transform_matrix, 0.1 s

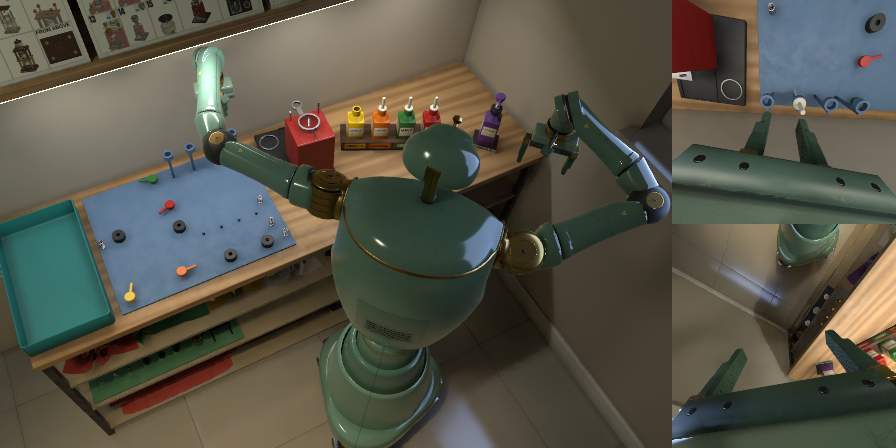R 397 -260 1186, 0 0 -100, 0 100 0, 110. L 351 699 1062, 0 0 -100, -59 80 0, 35. Base. Camera -797 -26 2451, 53 15 -83, 33 -94 4
right matrix: -1.000 0.000 0.001 0.397 0.000 1.000 -0.002 -0.260 -0.001 -0.002 -1.000 1.186; gripper: 0.110
left matrix: -0.805 -0.594 0.001 0.351 -0.594 0.805 0.001 0.699 -0.001 0.000 -1.000 1.062; gripper: 0.035
base: 0.000 0.000 0.000

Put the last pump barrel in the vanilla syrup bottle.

right matrix: -1.000 0.000 0.001 0.397 0.000 1.000 -0.002 -0.261 -0.001 -0.002 -1.000 1.186
left matrix: -0.804 -0.594 0.002 0.333 -0.594 0.804 0.007 0.727 -0.006 0.004 -1.000 1.042
